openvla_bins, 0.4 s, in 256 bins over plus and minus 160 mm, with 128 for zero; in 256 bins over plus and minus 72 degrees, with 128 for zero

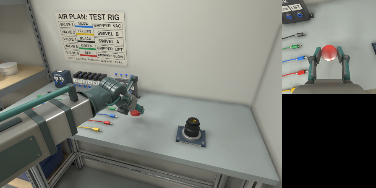R -24 67 756, 30 34 89, 90 20 -38, 47. Camera 494, -2 -87 -49

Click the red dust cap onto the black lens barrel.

190 124 93 127 136 133 102
